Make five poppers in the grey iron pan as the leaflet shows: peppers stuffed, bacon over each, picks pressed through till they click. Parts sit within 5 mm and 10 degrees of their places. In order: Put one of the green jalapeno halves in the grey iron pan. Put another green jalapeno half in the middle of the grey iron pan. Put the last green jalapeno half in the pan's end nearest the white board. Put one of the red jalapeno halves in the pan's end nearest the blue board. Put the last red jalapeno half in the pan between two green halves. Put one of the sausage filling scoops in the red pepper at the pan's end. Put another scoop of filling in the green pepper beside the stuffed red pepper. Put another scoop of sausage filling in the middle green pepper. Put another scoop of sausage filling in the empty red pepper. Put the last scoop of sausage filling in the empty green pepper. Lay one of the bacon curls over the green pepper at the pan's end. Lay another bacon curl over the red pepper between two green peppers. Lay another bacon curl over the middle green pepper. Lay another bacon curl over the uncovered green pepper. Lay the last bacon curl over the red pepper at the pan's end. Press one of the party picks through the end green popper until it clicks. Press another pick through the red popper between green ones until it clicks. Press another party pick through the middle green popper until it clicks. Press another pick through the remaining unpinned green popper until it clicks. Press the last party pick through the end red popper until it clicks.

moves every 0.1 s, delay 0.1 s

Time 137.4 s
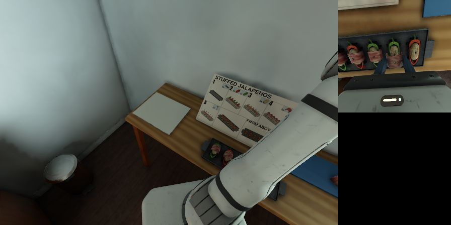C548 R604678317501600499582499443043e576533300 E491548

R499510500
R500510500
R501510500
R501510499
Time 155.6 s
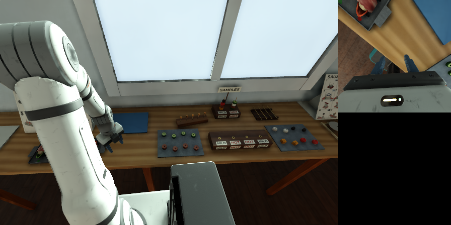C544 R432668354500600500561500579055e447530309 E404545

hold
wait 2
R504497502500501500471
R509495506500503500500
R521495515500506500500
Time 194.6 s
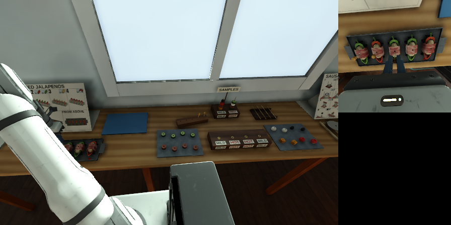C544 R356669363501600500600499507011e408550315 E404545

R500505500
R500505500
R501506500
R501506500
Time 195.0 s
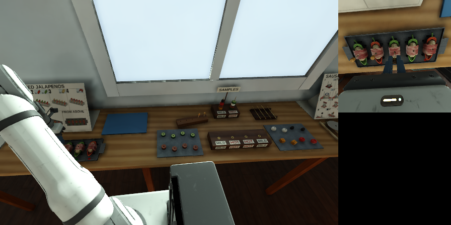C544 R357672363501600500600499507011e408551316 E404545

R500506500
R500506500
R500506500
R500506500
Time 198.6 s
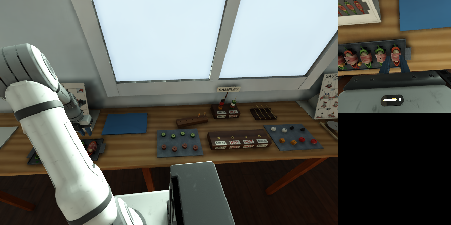C544 R396666375500600500600500507026e431540320 E404545

R566501520
R565499519
R564497518
R563496519
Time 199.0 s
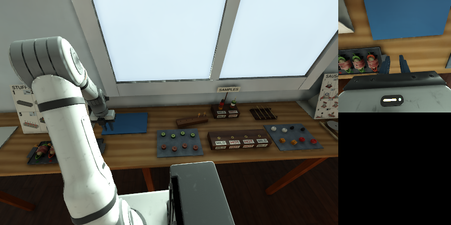C544 R423666383500600500600500507026e445539323 E404545

R564497520
R565498521
R565498521
R565499520
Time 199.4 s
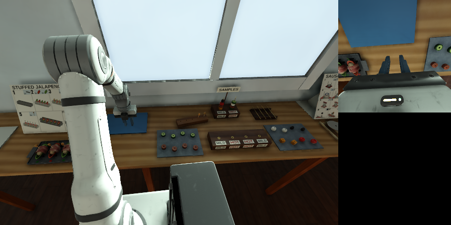C544 R453665393500600500600500507026e458540327 E404545

R566499519
R566499519
R565499519
R564499520
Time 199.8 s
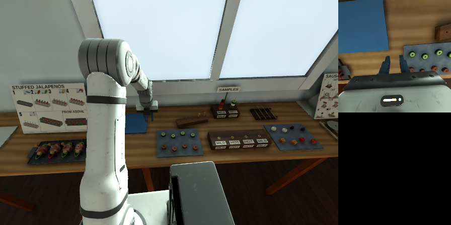C544 R481664400500600500600500507026e471544331 E404545

R564500521
R565500521
R565499520
R564499520
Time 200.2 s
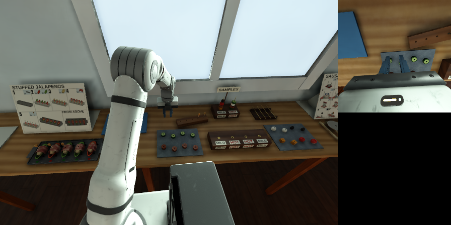C544 R504664408500600500600500507026e485552336 E404545

R563500520
R564500520
R563500518
R555501515
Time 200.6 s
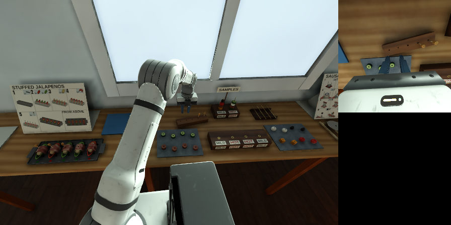C544 R534664417500600500600500507026e498564341 E404545

R543502513
R526506509
R513510504
R504510501
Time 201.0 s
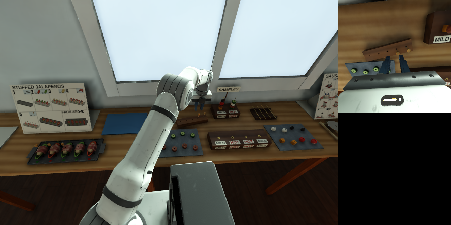C544 R547666420500600500600500507026e505574344 E404545

R502506501
hold
R500501500
hold
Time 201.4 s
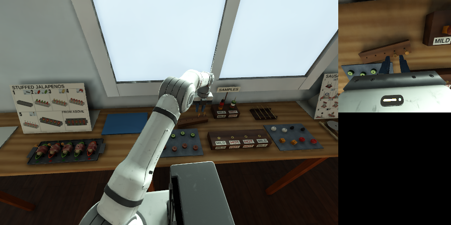C544 R548668421501600500600499507026e506575345 E404545

hold
R500504499
R501509499
R501515499
R501517500
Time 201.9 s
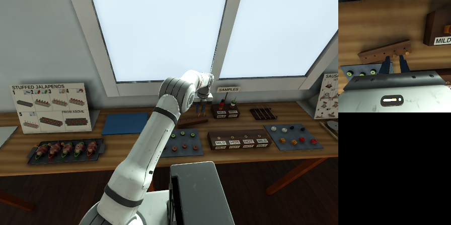C544 R548672420501600500600499507026e506577345 E404545

R500515500
R500511500
R500507500
R500504500
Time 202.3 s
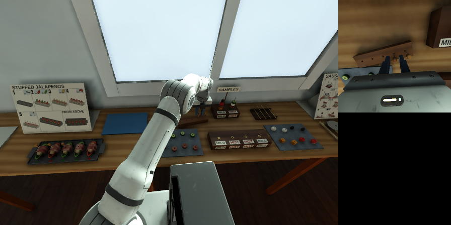C544 R548677420501600500600499507026e507580346 E404545

hold
hold
R500500500500500500474
hold
hold
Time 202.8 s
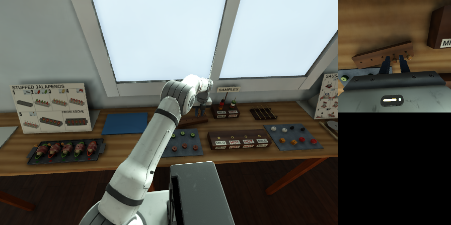C544 R548677420501600500600499507024e507580346 E404545

hold
hold
hold
hold
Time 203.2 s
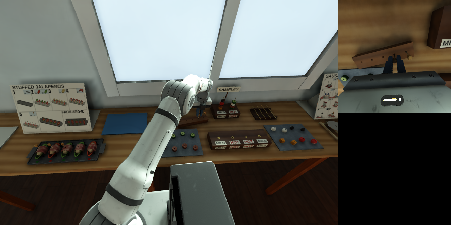C544 R548677420501600500600499507011e507580346 E404545

hold
R499494500
R499488500
R499482500
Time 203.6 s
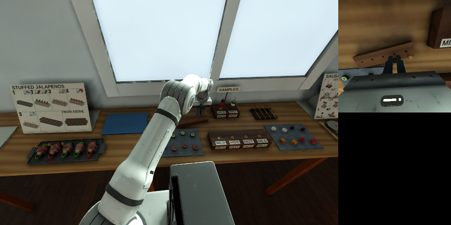C544 R548675420501600500600499507011e507578346 E404545

R500480499
R500481499
R500483500
R499489500
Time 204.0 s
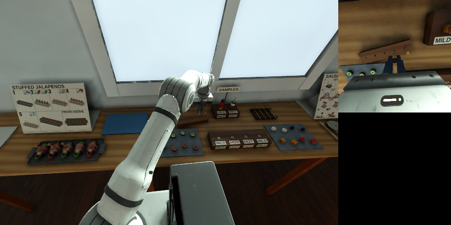C544 R548667420501600500600499507011e506575344 E404545

R499493500
hold
hold
hold
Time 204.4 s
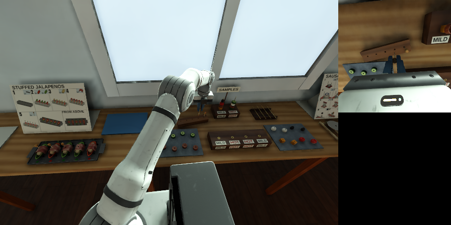C544 R548666420501600500600499507011e505574344 E404545

R495497499
R488494496
R473495492
R457499487
R444500484
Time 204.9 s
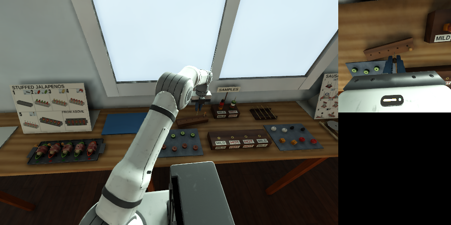C544 R540664418501600500600499507011e500566342 E404545

R438500481
R436499479
R435499478
R435499478
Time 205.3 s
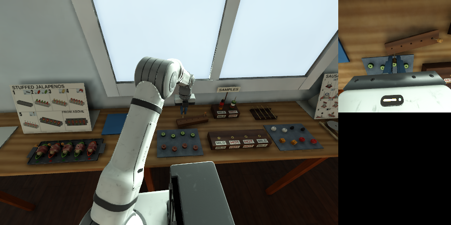C544 R511664409501600501600499507011e486552336 E404545

R435499478
R435500478
R435500478
R435500479
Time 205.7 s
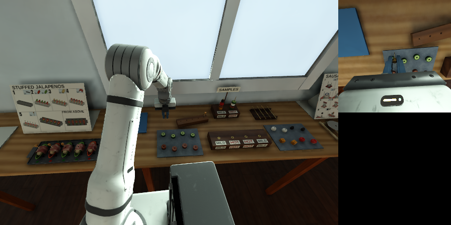C544 R484664400501600500600499507011e473544331 E404545

R434499479
R433500479
R433501480
R433501479
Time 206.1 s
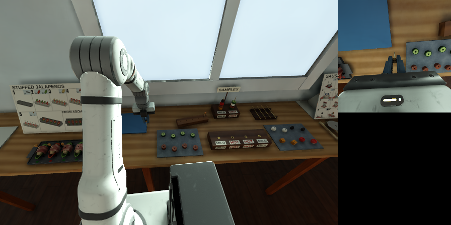C544 R460664392502600500600498507011e459539326 E404545

R434501479
R435500480
R435500481
R435500481
